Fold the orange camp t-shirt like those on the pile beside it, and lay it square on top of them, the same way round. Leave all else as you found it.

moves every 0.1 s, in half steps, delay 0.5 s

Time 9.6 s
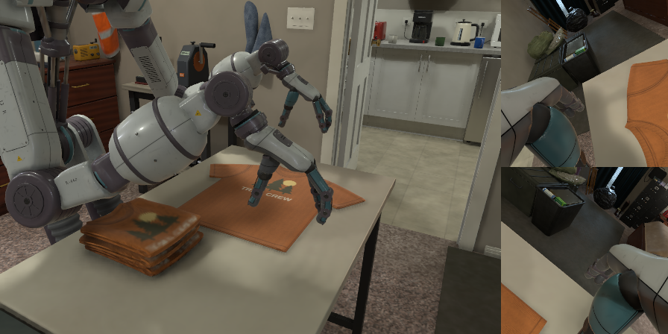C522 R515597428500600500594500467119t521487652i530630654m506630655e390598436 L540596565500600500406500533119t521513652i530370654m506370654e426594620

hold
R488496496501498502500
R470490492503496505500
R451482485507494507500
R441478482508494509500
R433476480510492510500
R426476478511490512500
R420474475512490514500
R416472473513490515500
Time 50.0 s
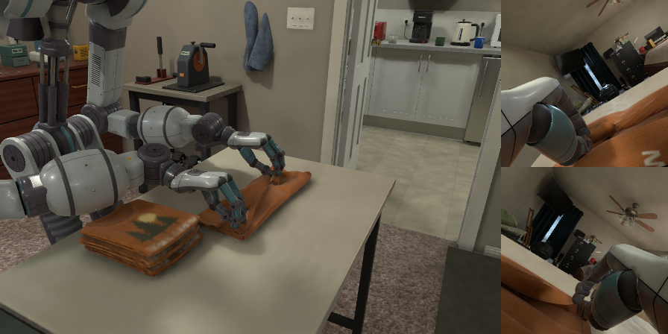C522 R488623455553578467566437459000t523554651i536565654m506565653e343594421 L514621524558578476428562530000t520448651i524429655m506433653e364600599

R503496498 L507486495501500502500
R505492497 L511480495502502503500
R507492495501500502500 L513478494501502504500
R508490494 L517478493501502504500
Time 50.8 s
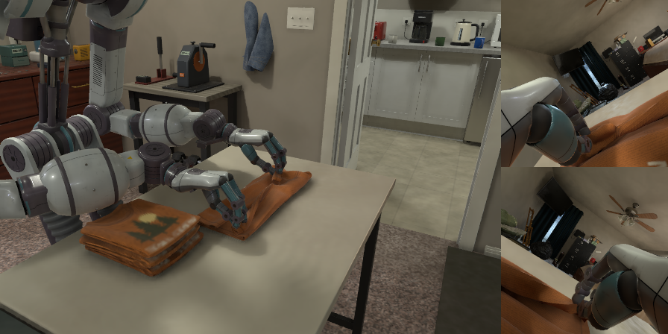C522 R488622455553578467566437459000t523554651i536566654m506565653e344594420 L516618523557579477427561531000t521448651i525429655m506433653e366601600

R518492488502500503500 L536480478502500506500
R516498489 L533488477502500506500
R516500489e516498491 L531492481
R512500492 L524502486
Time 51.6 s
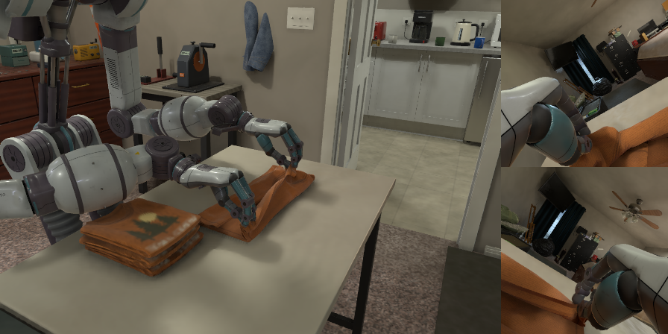C522 R494619451551580468568440458000t523555651i536566654m506565653e348594419 L526611517550584478423555533000t521448651i525429655m506433653e386604602

R495508503499500498500 L488522508495500493500e479494515
R493510505499500498500 L485524510497498495500e470496509
R492508506499500498500 L482522510497498495500e464498498
R491508504499500498500 L483518507498498494500
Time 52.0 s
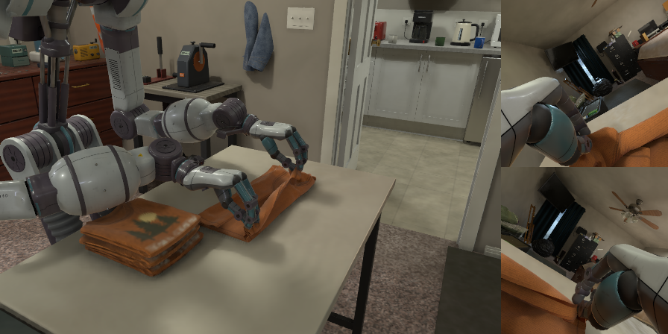C522 R496620450551580468568440458000t523555651i536566654m506565653e350594418 L529613515551583478424556533000t521448651i525429655m506433653e389604600

R491506504 L482516510
R491506504499500498500 L487512509499498496500
R493506505 L488510508
L492508503499498498500
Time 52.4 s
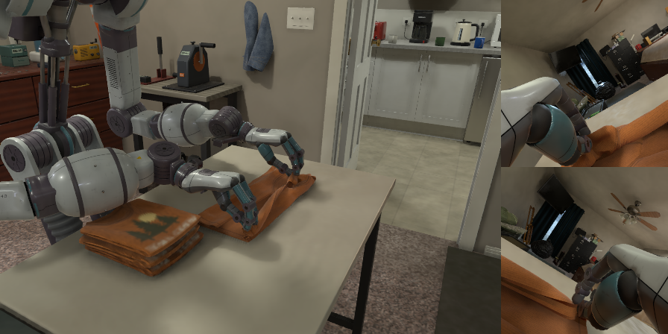C522 R494621451552579467567439458000t523555651i536566654m506565653e349594419 L527617517555580476426560531000t521448651i525429655m506433653e385603603

hold
hold
hold
hold
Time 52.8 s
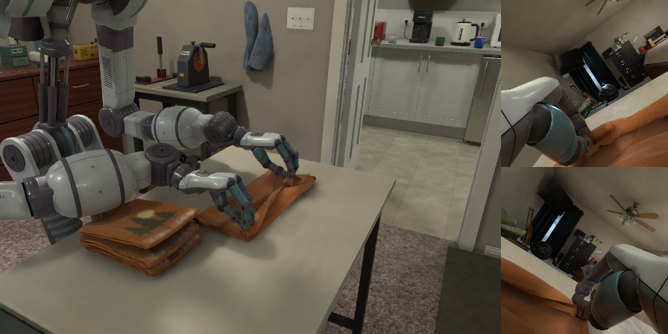C522 R493622452553578467566438459000t523555651i536566654m506565653e348594419 L524620518557579476427562530000t521448651i525429655m506433653e379603602

hold
hold
L502498496
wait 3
R497502499505500507500 L500498500
R496500501508500512500
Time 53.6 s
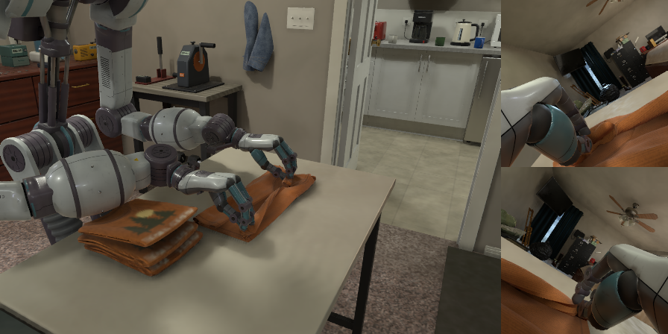C522 R493622452553578467566437459000t523555651i536566654m506565653e347594420 L523621519558578476428562529000t521448651i525429655m506433653e376603601

R498494501509500513500 L498498501
R497494502510500515500 L497498502
R497496502509500516500
R495494503507500514500t503526487 L497500502
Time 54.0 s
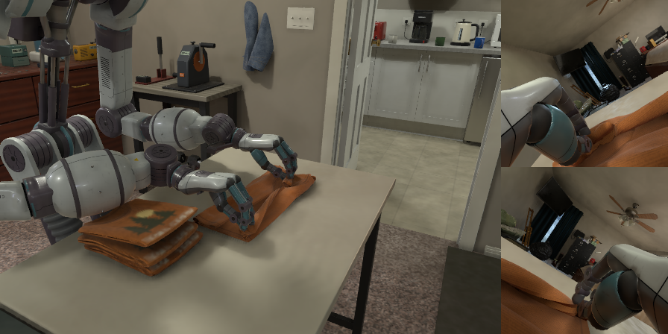C522 R493622452553578467566437459000t523555651i536566654m506565653e347594420 L523621519558578476428562529000t521448651i525429655m506433653e376603600

R492498503507500510500t502518492i493486494m500495498 L492500503t503480492i504519492m500506497
R490500507506500508500t500504499i494494498m499500500 L489500505t502494498i504509496m500500499
R486500507t499490502i496504500m500507501 L487500506501500502500t500508502i503498500m500494501
R487500509503500505500t500492502i497502500m500504501e498498497 L488498508t499507502i501500500m500496501
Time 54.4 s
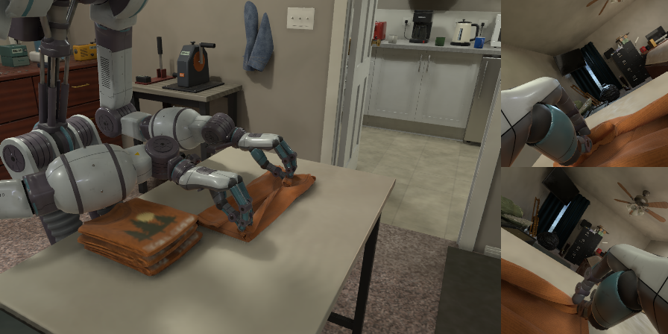C522 R492622453545585472572447455000t523555651i536566654m506565653e348594419 L523620519558578476428563529000t521448651i525429655m506433653e376603601

R487502506t501489502i497506500m500506501e498496497 L490496507501500502500t499510502i501496500m500493501
R489500505502500503500t501495501i499503501m500502501e499498498 L489496505501500502500t499505501i501498500m500498501
R484498509501500504500t500495500i500505500m500504500e494500502 L485496506t500505500i500496500m500496500
R481494511502500503500t500500499i501501500m500501500e493500500 L480496509501500504500t500500499i500499500m500500499
